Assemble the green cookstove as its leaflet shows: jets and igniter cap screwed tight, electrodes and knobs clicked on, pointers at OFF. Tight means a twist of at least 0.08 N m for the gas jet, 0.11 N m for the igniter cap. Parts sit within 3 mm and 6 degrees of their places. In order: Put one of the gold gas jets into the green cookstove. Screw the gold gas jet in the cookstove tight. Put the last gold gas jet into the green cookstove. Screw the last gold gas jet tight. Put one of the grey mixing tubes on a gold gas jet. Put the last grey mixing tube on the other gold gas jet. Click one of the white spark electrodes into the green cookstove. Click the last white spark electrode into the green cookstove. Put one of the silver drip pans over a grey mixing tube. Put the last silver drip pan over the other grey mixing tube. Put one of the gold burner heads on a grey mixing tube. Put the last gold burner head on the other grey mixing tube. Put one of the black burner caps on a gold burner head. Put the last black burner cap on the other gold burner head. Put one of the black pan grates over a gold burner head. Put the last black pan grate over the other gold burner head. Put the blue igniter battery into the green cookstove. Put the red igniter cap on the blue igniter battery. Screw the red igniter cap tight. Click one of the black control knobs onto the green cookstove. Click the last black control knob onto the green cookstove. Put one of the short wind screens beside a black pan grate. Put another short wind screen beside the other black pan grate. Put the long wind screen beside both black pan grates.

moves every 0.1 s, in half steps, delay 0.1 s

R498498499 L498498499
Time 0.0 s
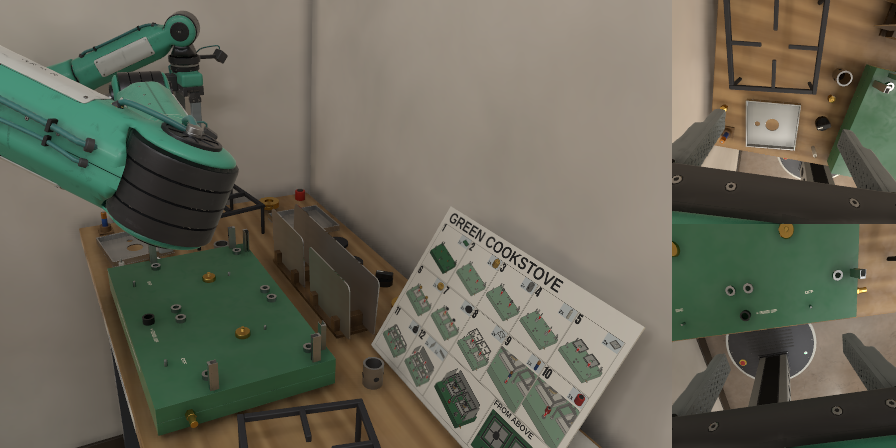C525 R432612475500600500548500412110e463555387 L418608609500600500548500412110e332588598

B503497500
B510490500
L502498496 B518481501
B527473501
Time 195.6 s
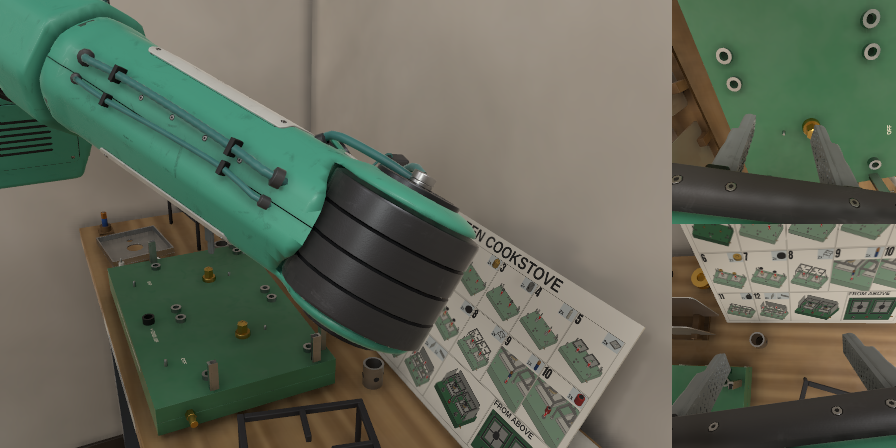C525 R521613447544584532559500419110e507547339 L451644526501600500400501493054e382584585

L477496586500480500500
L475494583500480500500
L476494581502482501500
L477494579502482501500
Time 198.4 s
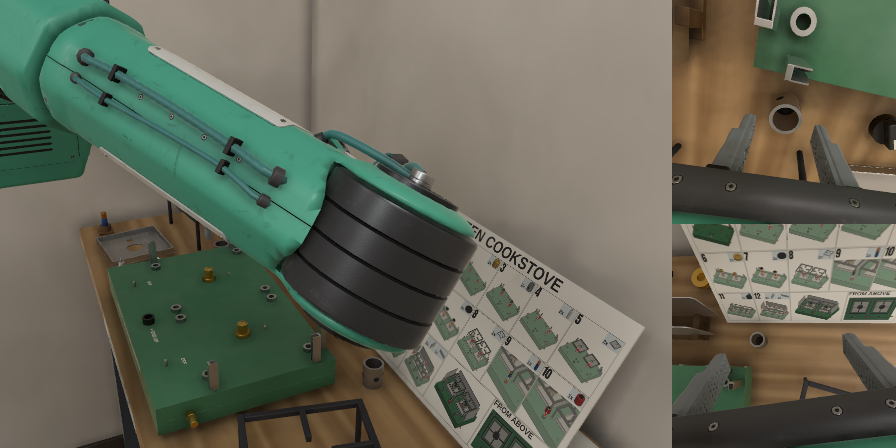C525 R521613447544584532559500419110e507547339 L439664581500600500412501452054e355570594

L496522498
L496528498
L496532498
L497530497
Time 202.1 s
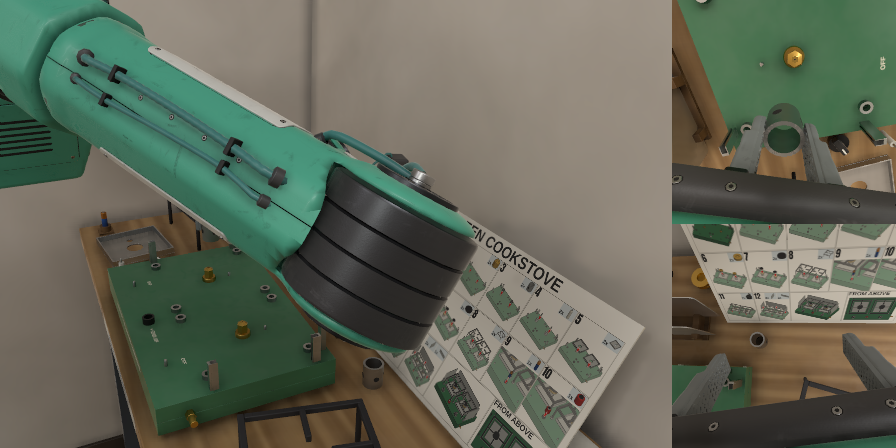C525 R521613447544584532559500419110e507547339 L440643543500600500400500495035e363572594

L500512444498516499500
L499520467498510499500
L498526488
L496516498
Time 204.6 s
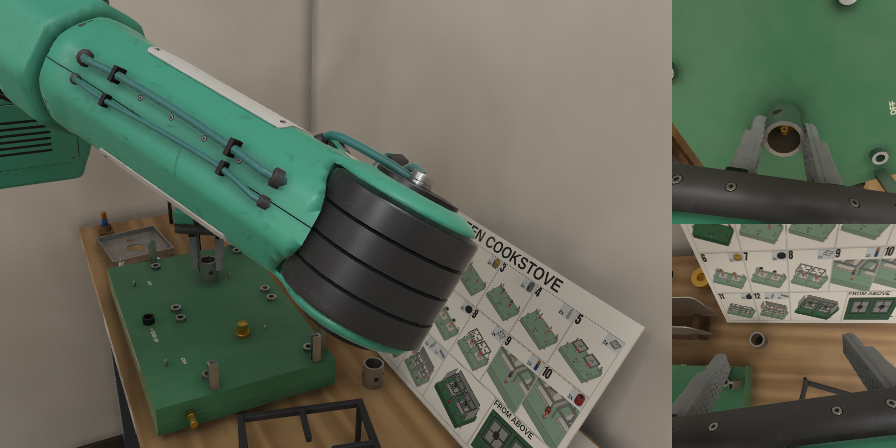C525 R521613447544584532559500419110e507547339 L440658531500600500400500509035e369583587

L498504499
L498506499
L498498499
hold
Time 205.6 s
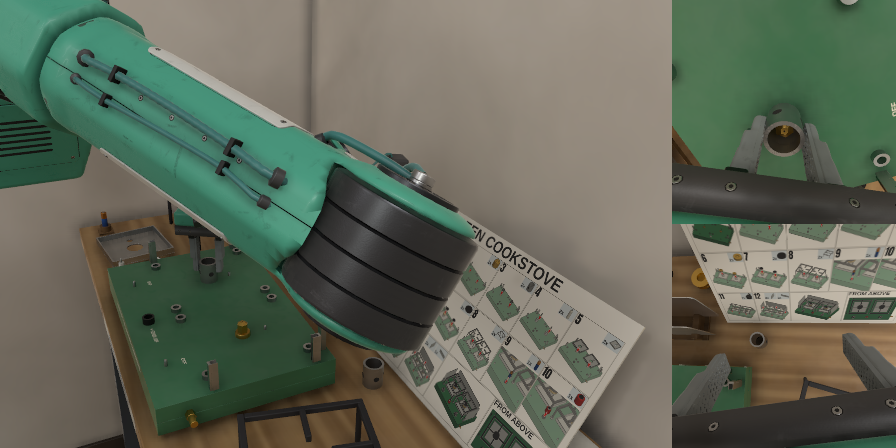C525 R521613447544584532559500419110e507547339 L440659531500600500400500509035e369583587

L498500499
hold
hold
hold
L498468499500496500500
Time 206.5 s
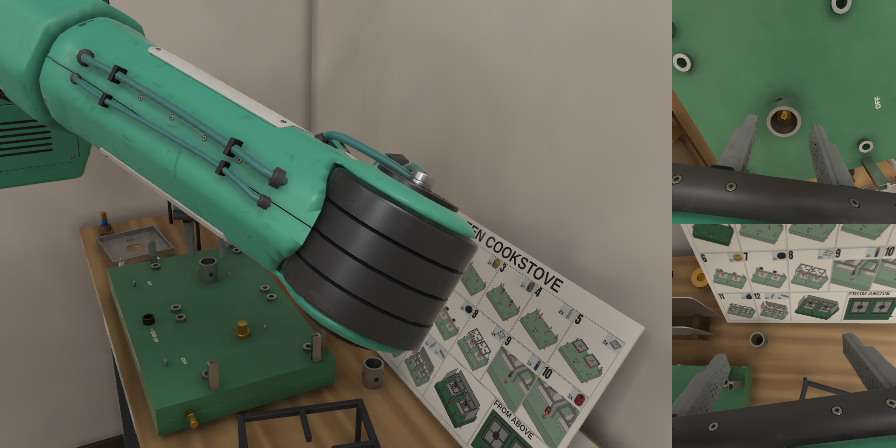C525 R521613447544584532559500419110e507547339 L440648531500600500400500504050e369580589

L498486499500498500500
hold
hold
hold
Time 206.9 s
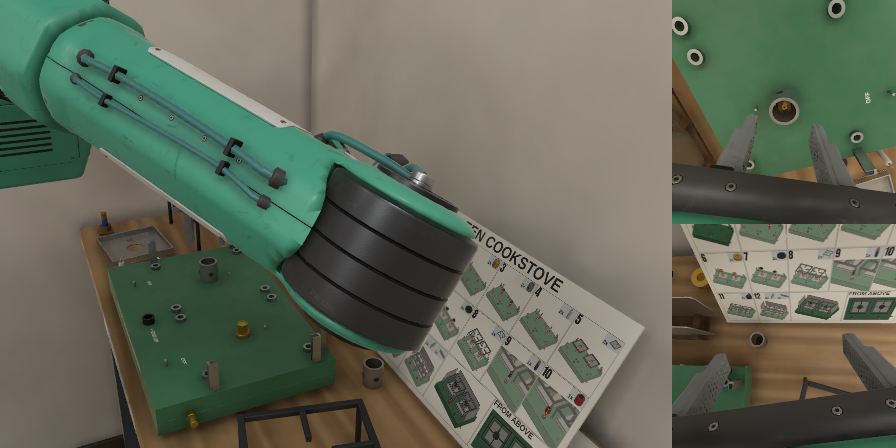C525 R521613447544584532559500419110e507547339 L440644531500600500400500502050e369579590

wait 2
L499500497498498499500
L498500495498496499500
L497500492496492498500e491512492
L496500490494488498500e482518486
L495500487494484498500e478522484
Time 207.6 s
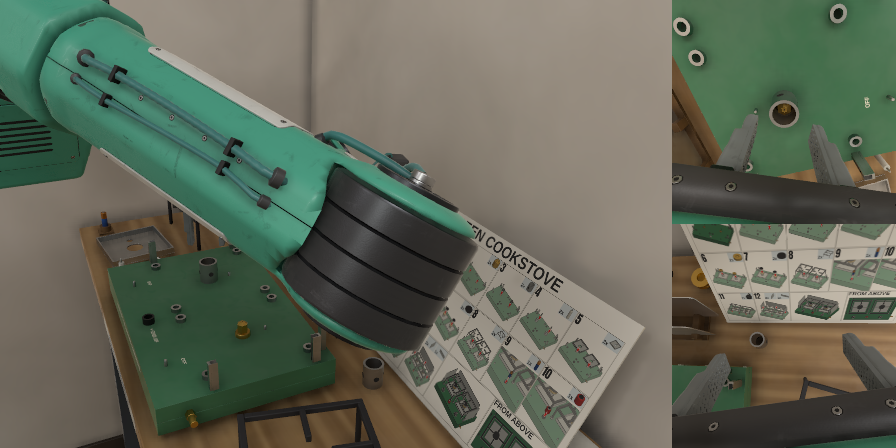C525 R521613447544584532559500419110e507547339 L440644530501600498400501499050e368580589

L495500487493480497500e476524481
L494502489491476496500e468526478
L491504490491472496500e463528474
L489504491492470499500e461528470
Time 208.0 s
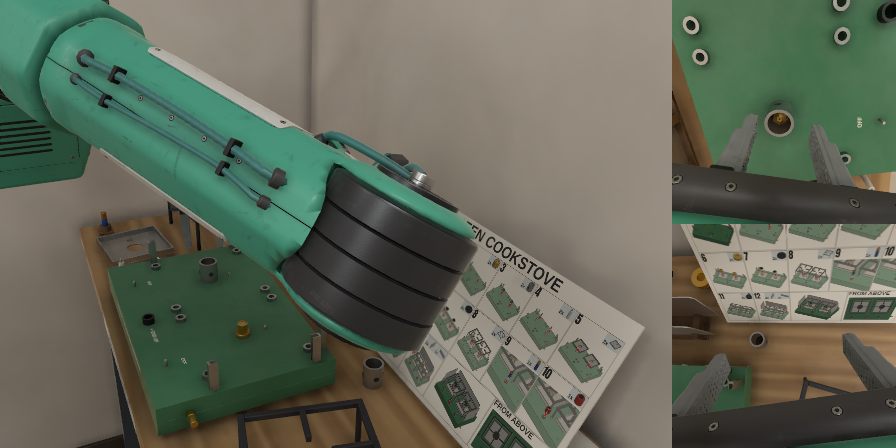C525 R521613447544584532559500419110e507547339 L440644528503600493401502483050e362585585

L487504495492466499500e456528466
L483504499492462499500e450526465
L479506504491460501500e444524463
L475506509491458501500e439522459
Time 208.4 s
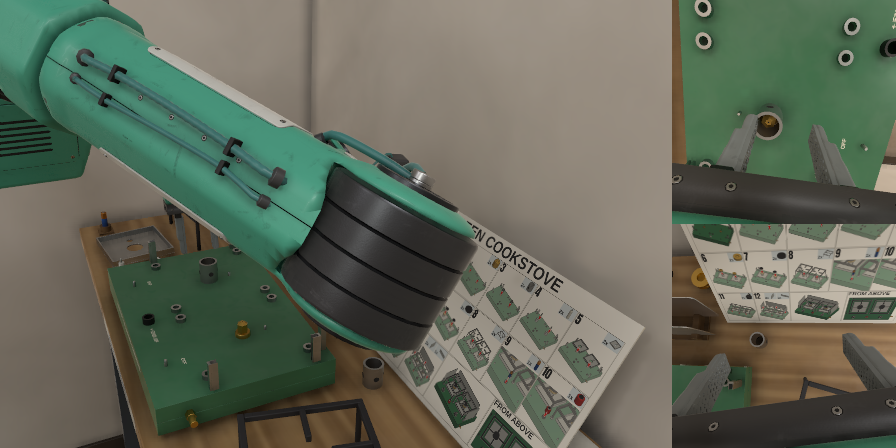C525 R521613447544584532559500419110e507547339 L437645527507599487409501458050e351591578

L470508515493456501500e436518457
L463510521494454504500e433512454
L456510527496454505500e433506454
L451512529498454506500e432502456
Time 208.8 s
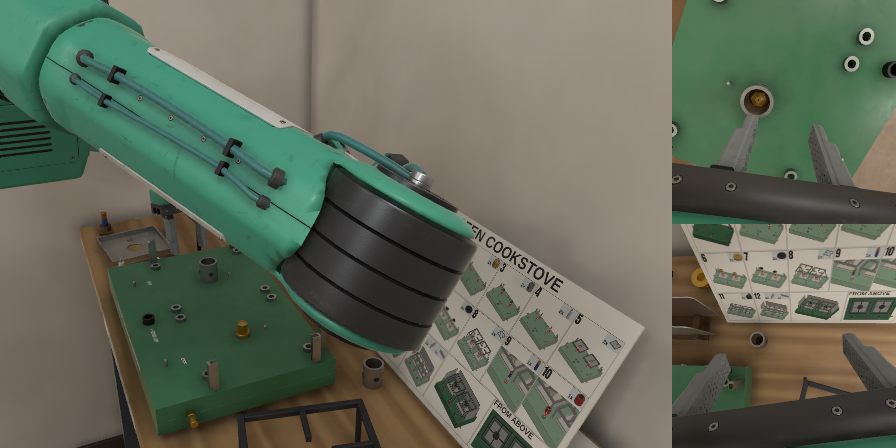C525 R521613447544584532559500419110e507547339 L431647530510598484428496430050e337595568

L447512534499454506500e435498455
L442510538501454507500e435492455
L437510541503456508500e436488457
L433508539503460508500e441484460
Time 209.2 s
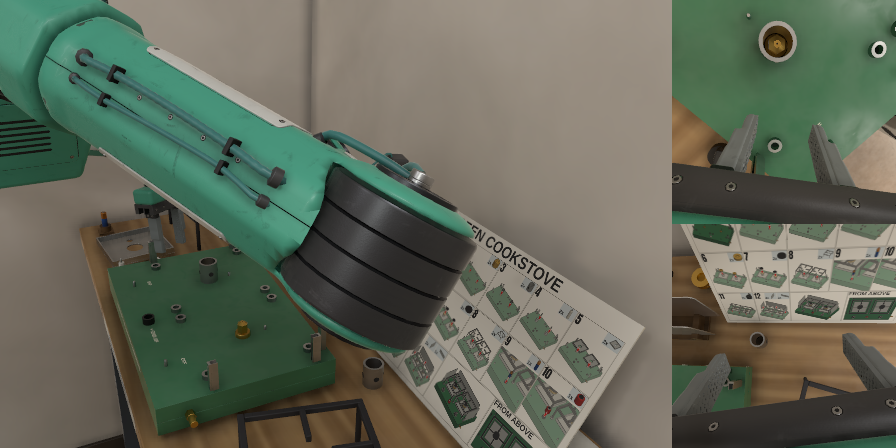C525 R521613447544584532559500419110e507547339 L419650538511599487458492410050e321594559

L431506540504460510500e442480462
L433504539506464511500e450478465
L437502536507468509500e454478470
L438500534508470508500e457476473
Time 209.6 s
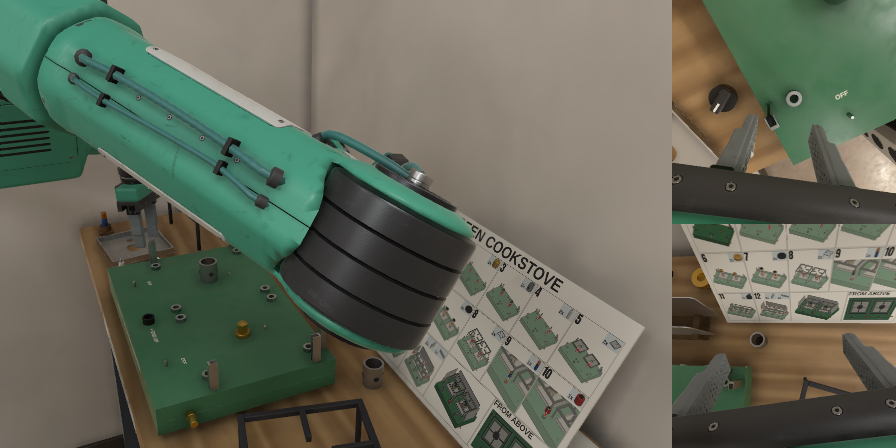C525 R521613447544584532559500419110e507547339 L405651546507599492487493401050e308589550

L444498530508474508500e463478475
L452496525506480507500e472480479
L459498520504484506500e478484486
L467498516505486504500
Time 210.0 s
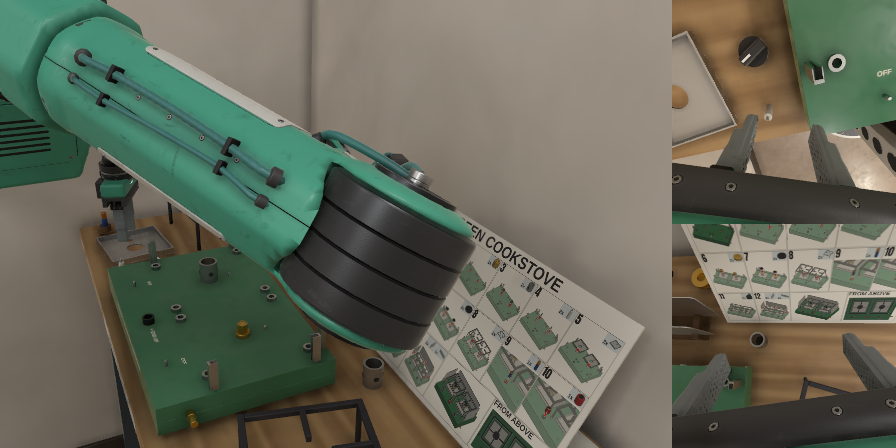C525 R521613447544584532559500419110e507547339 L393651553503600498507497400050e299584544

L478496510503490503500
L487498505
hold
L498500499502500501500
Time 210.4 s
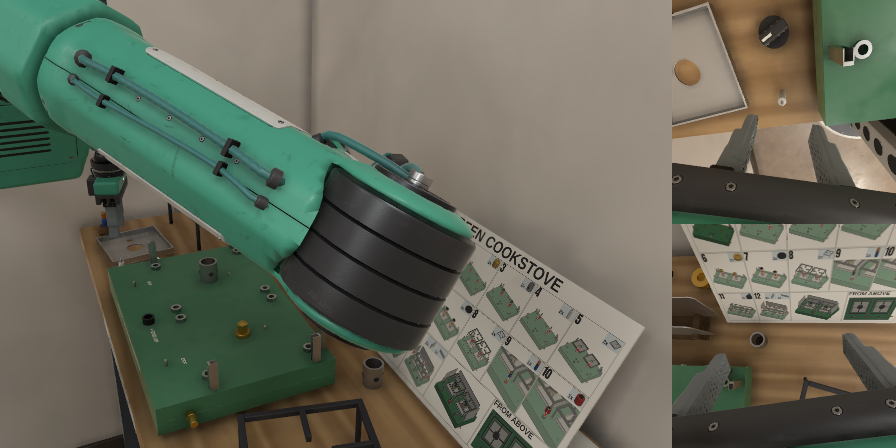C525 R521613447544584532559500419110e507547339 L388651556500600499515499401050e296582543

L498498499
hold
R497500501499500502460
R499510508498504506460
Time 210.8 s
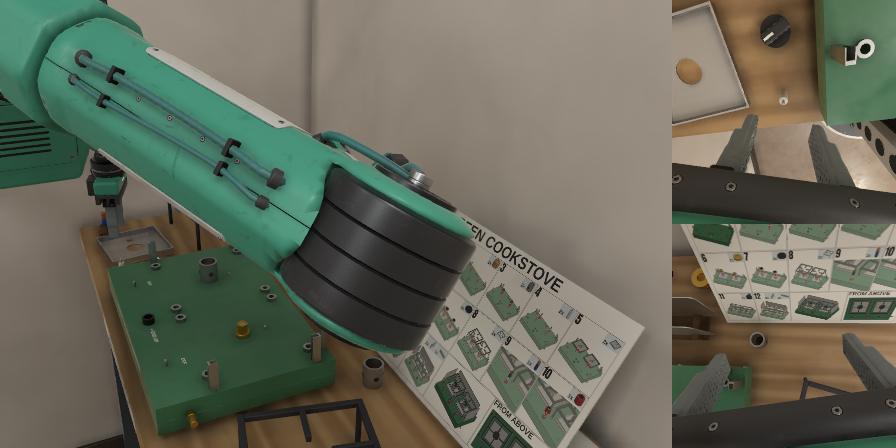C525 R521613447544584532559500419110e507547339 L387651556500600500515500401050e296582543

R499522517495508511460
R498534525490510518469
R497540532489514521500
R498544536488516523500
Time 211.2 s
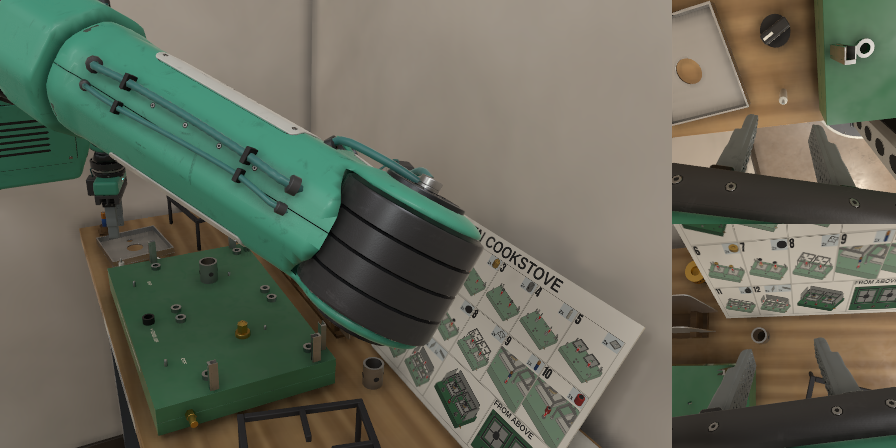C525 R521618451538589527555501417054e510551346 L387651556500600500515500401050e297582543

R498546536488516523500
R498548536487516525500
R499548534487516525500
R499548534487516525500
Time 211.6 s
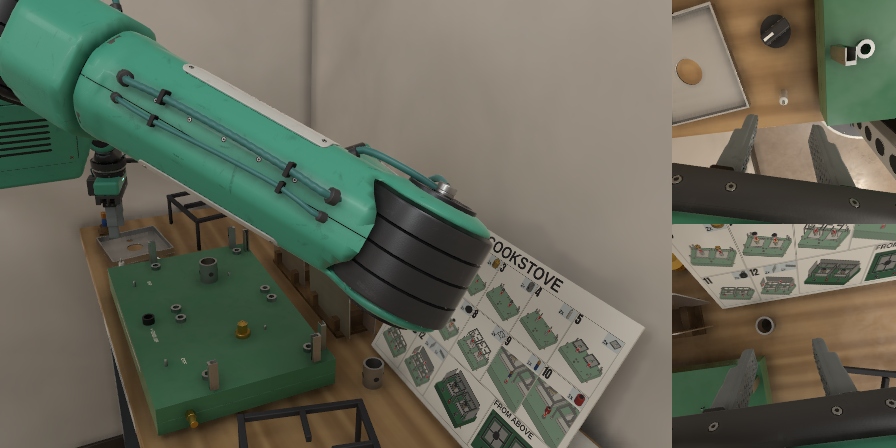C525 R521629459524596514544502410054e516558361 L387651556500600500515500401050e296582543

R497548533487516525500
R495550528489514526500
R494556524491512522500
R498568519493508510500
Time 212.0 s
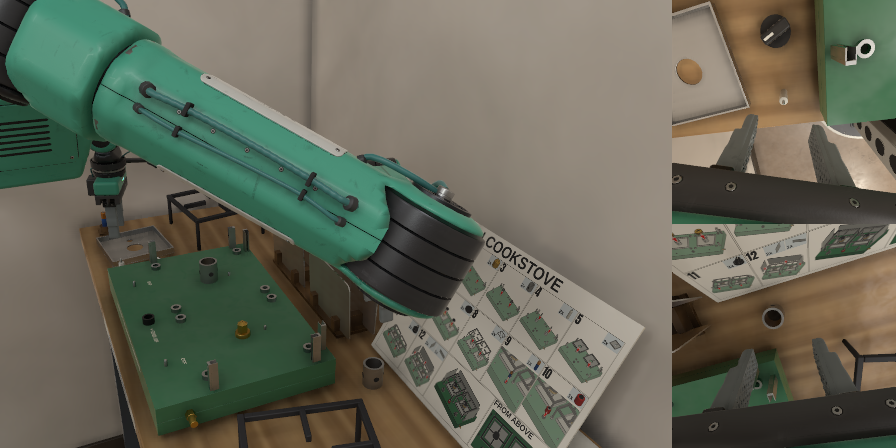C525 R520640467505600503533501406054e518564374 L387651556500600500515500401050e296582543

R502578516
R502572510
R502556505
R501542503
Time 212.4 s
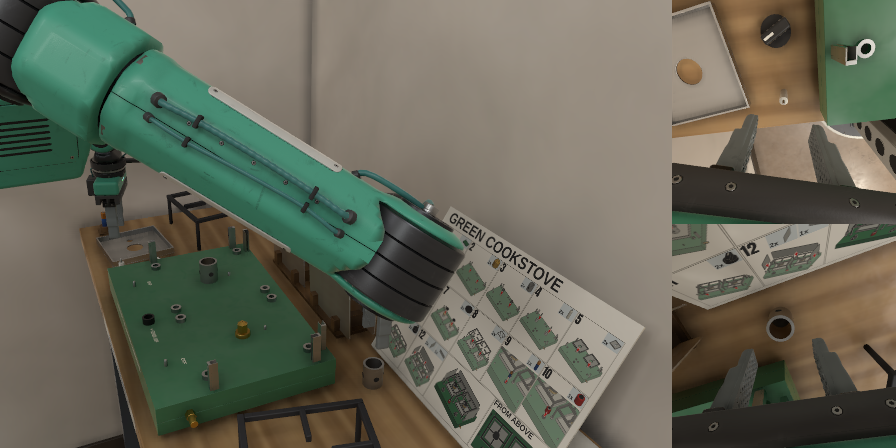C525 R521656471500600499529499404054e516571383 L387651556500600500515500401050e296581543

R499530502
R500514500
hold
R499498497502500501500
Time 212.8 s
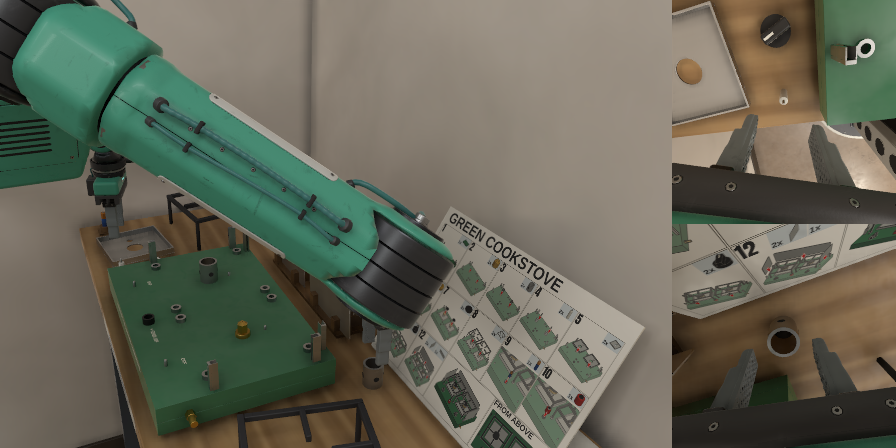C525 R521663471500600499529499404054e514574385 L387651556500600500515500401050e296581543

hold
hold
R498506499
R498516499
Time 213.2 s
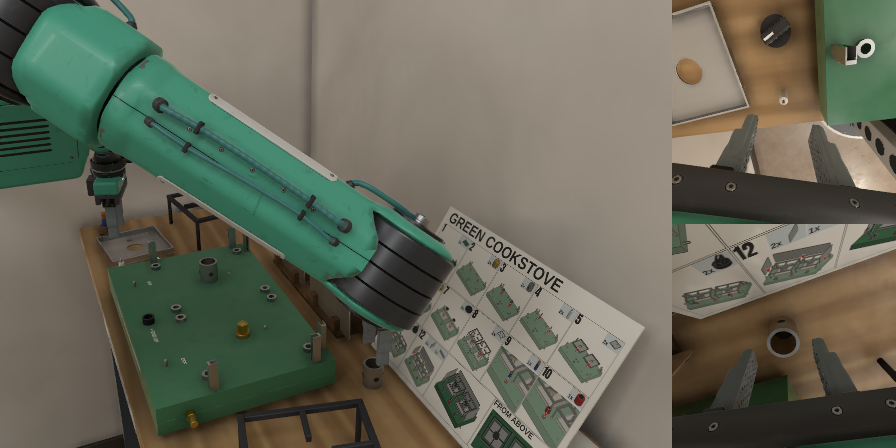C525 R521663471500600500529500404054e514574385 L387651556500600500515500401050e296581543

R498524499
R499530497
R499530497
R499528497
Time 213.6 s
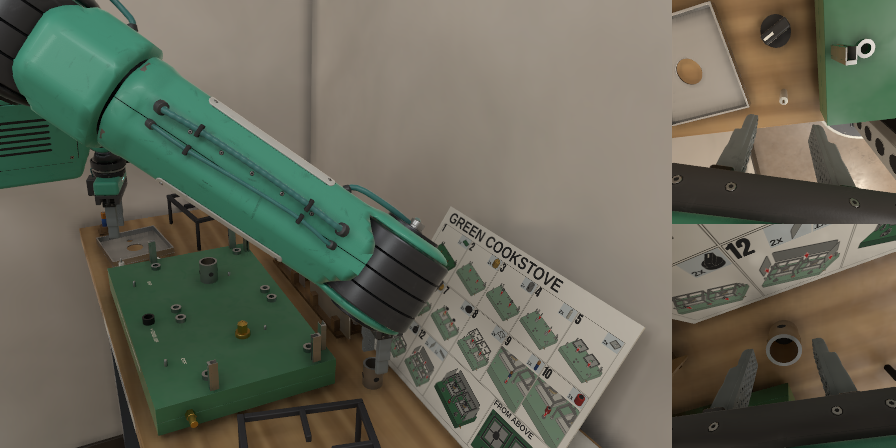C525 R521669471500600500529500404054e513577386 L387651556500600500515500401050e296581543

R498522499
R498516499
hold
hold
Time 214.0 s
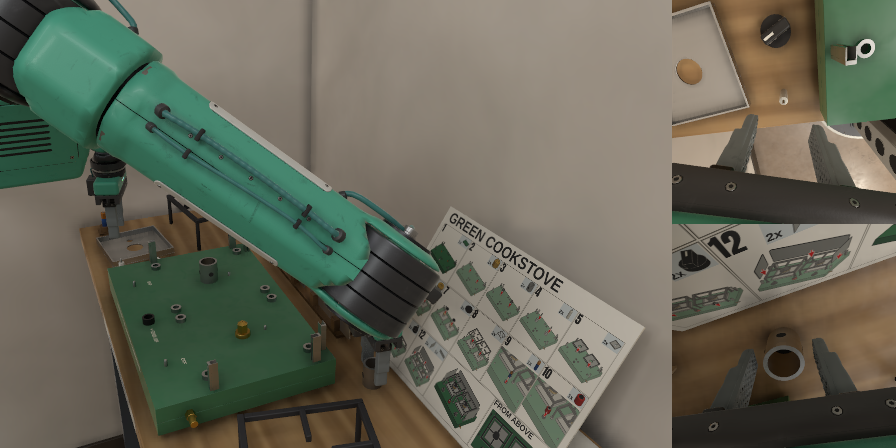C525 R521674471500600500529500404054e512579388 L387651556500600500515500401050e296581543

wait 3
R501498498
hold
hold
R499498497
hold
R499498497500500500460
R498498499500500500460
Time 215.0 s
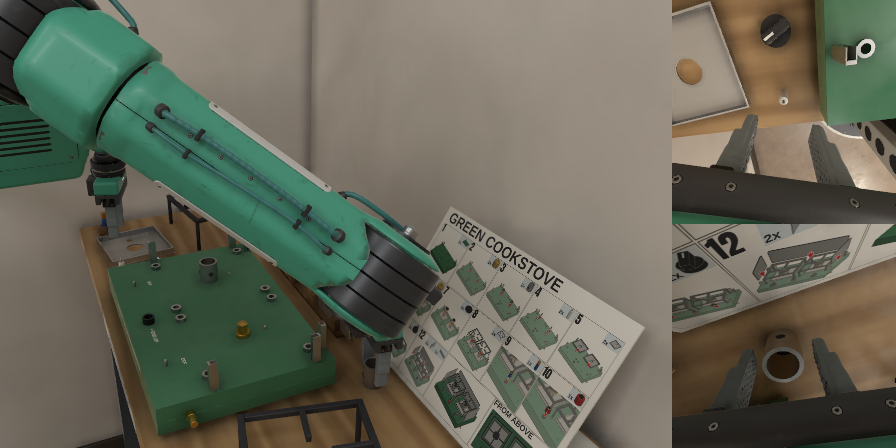C525 R521674471500600500529500404054e512579388 L387651556500600500515500401050e296581543

R498498499500500500460
R499498497500500500465
hold
hold
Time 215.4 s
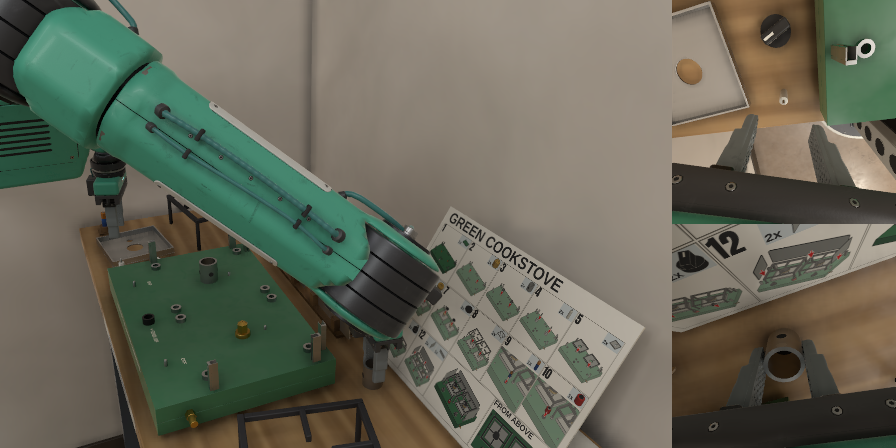C525 R521674471500600500529500404035e512579388 L387651556500600500515500401050e296581543

hold
R498480499
R498460499500498500500
R497442501
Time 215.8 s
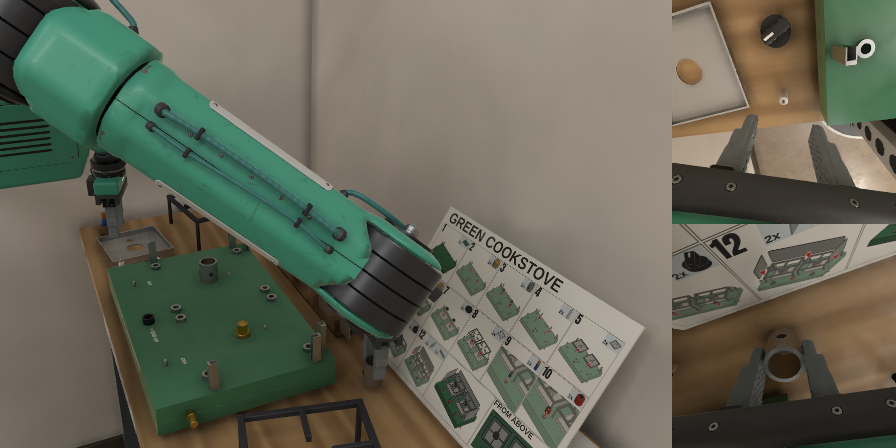C525 R521671471500600500530500404035e512578387 L387651556500600500515500401050e296582543

R496432500500498500500
R498424499
R496418498
R492416499500498500500
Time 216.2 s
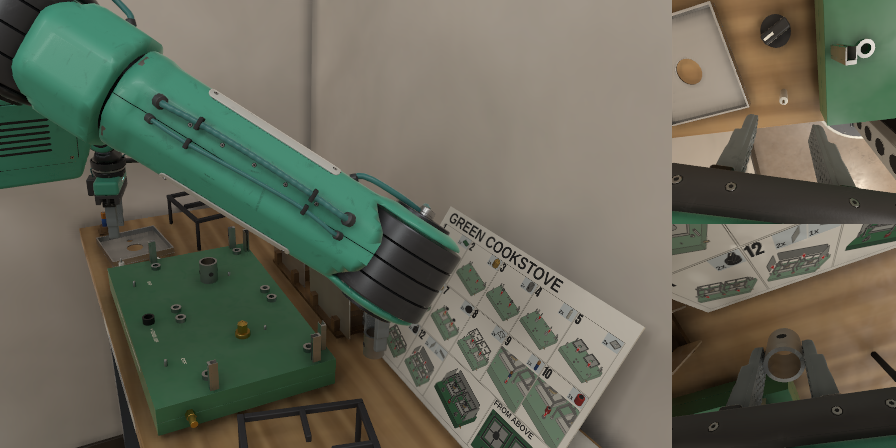C525 R521656471500600500531500405035e515572384 L387651556500600500515500401050e296581543

R482422501
R461444505500496500500
R438468513499492502500
R423486517499492502500
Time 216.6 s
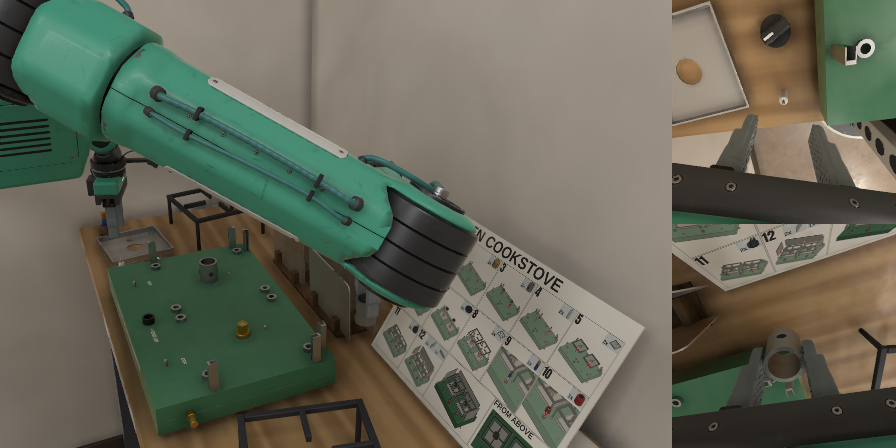C525 R515642472500600500533500406035e518566381 L387651556500600500515500401050e296581543

R418494519500494500500
R417500517500494500500
R418500515500492500500
R419498516500492500500
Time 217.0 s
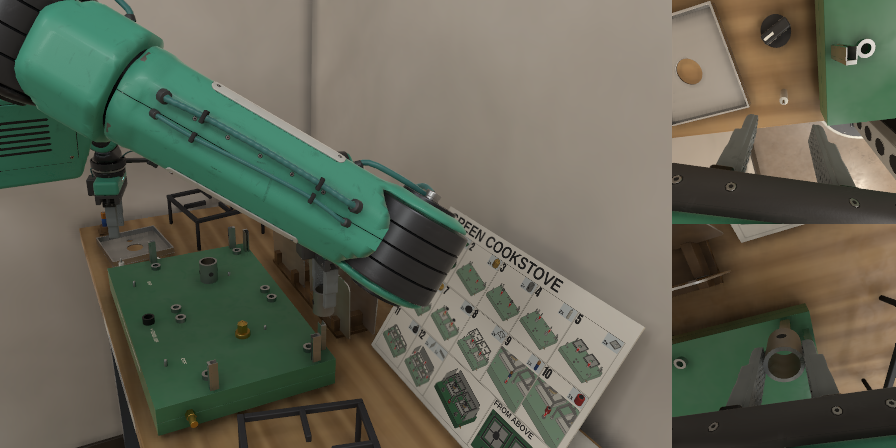C525 R497641477500600500538500408035e517569387 L387651556500600500515500401050e296582543

R419498516500494500500
R418498515500494500500
R419498516500492500500
R419500516499492502500
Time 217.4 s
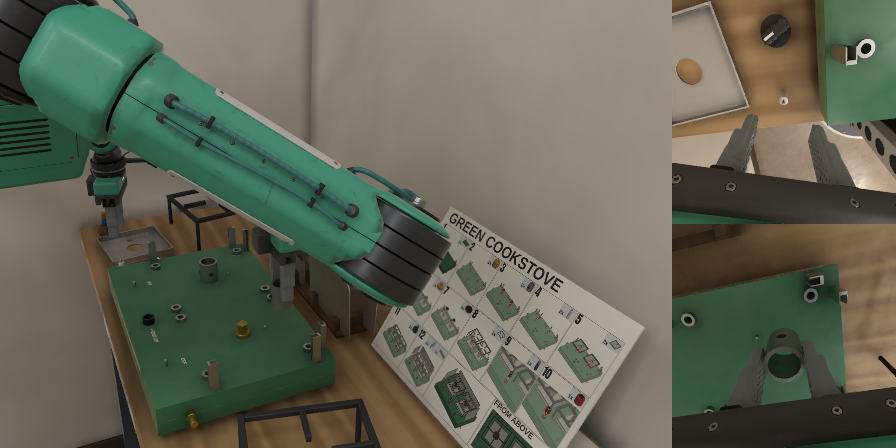C525 R479640481501600500543500410035e515574394 L387651556500600500515500401050e296582543

R424504515499494502500
R441516512502494501500
R463530506
R483534499
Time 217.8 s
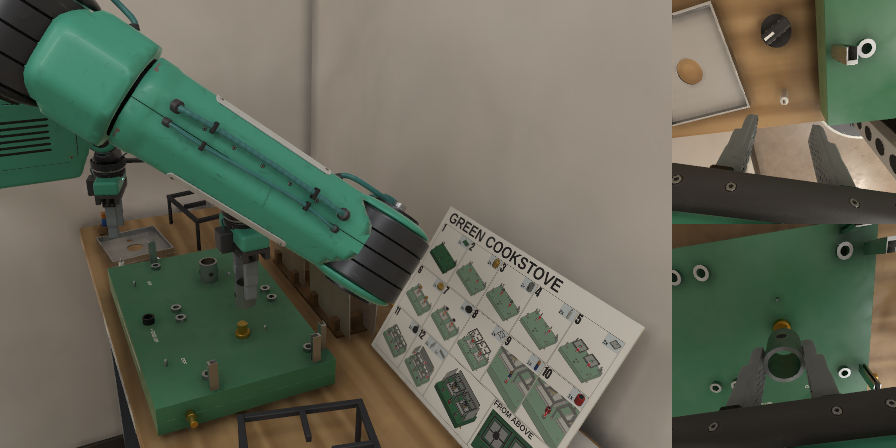C525 R465643484500600500548500412035e512580403 L387651556500600500515500401050e296582543

R493528495
R498516495
hold
hold
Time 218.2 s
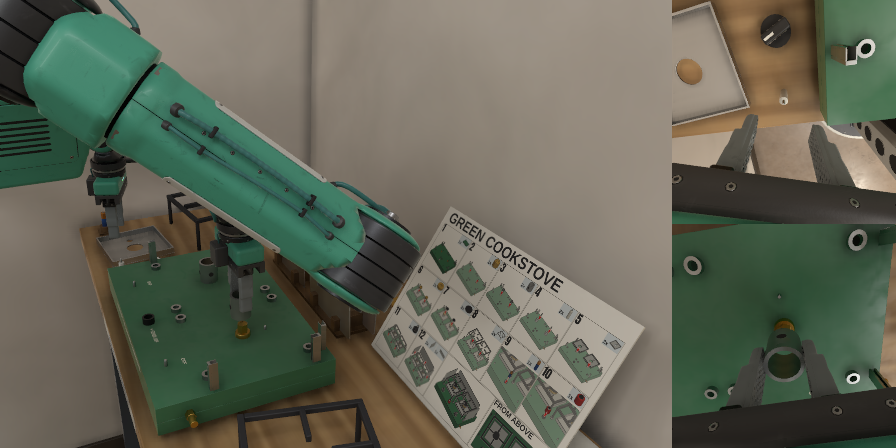C525 R463649484500600500548500412035e509583404 L387651556500600500515500401050e296582543

hold
R501502498
R501508498
R502516496
R502522496
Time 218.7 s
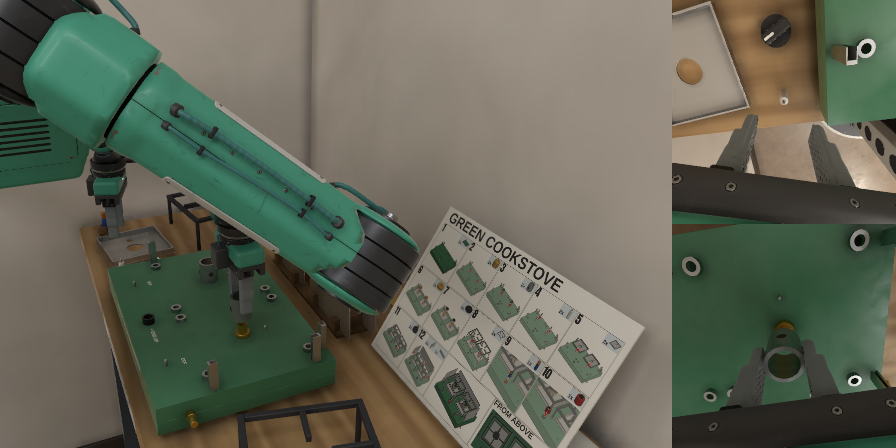C525 R463650484500600500548500412035e509583404 L387651556500600500515500401050e296582543

R502524496
R499522497501500498500
R499516497
R499510497
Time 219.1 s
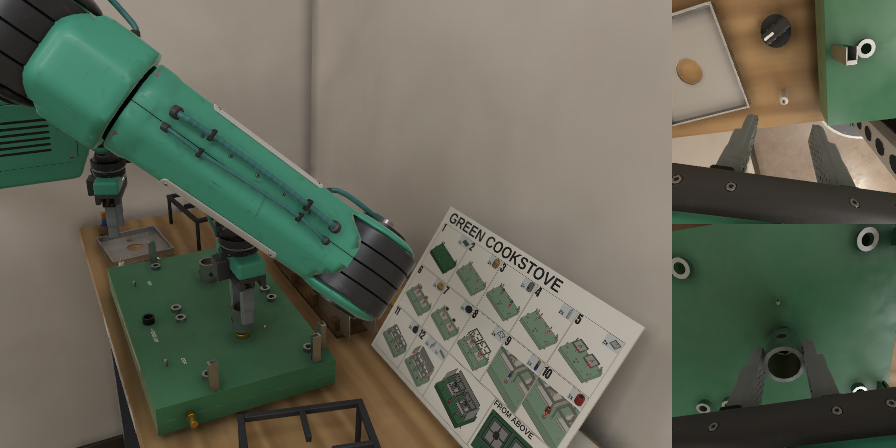C525 R463655484500600500548500412035e508584404 L387651556500600500515500401050e296582543

R499502497500500500500
hold
R498498499
hold
hold
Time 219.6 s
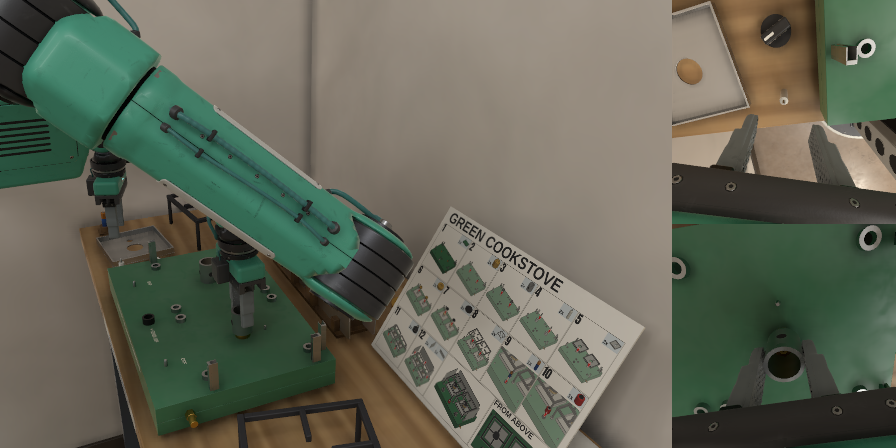C525 R463656484500600500548500412035e508585404 L387651556500600500515500401050e296582543

R499500497
R499504497
R499504497
R499504497
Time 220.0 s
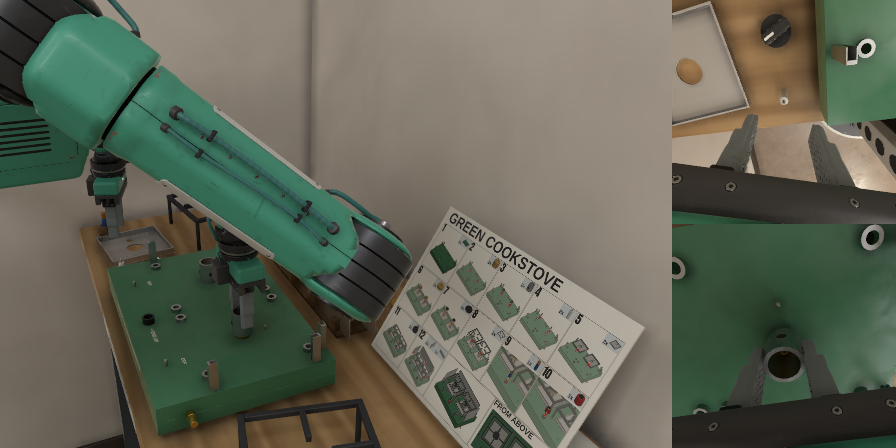C525 R463657484500600500548500412035e507585404 L387651556500600500515500401050e296582543

R499506497
R499506497
R499504497
R499504497
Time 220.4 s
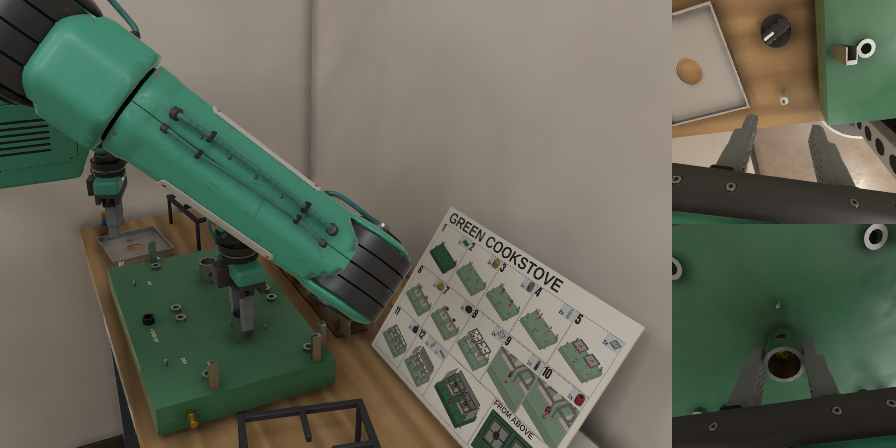C525 R463658484500600500548500412035e507586404 L387651556500600500515500401050e296582543

R499504497
R501506498
R499498497
hold
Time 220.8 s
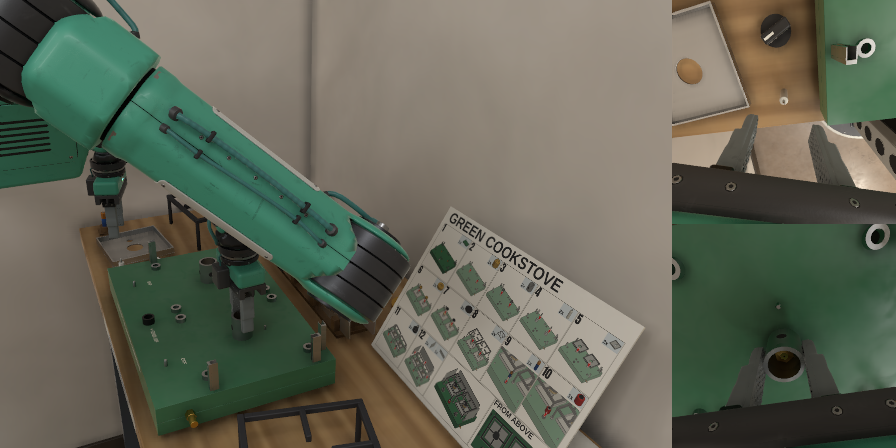C525 R463659484500600500548500412035e507586404 L387651556500600500515500401050e296581543

hold
hold
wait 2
R499498497500500500515
hold
